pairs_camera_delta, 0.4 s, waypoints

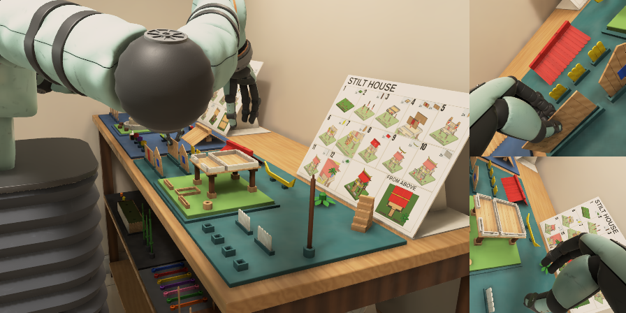R 11 -67 798, 0 96 29, 48 -25 84, 40, tips 13 13 104, 18 66 105, 3 65 106. L -178 -43 1275, 0 96 28, -91 11 -39, 0, tips 13 -34 104, 18 -45 105, 4 -45 105. Base. Camera 388, 0 -96 -28

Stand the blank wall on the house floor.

R: position x=+0 y=+0 z=+0 grip=+1 thumb thumb_x=+0 thumb_y=+0 thumb_z=+0 index index_x=+0 index_y=+0 index_z=+0 middle middle_x=+0 middle_y=+0 middle_z=+0 | L: position x=+8 y=-78 z=-29 thumb thumb_x=+1 thumb_y=-7 thumb_z=-3 index index_x=-1 index_y=+5 index_z=-2 middle middle_x=+0 middle_y=+3 middle_z=-1 | base forward=+0 left=+0 turn_left=+0.0
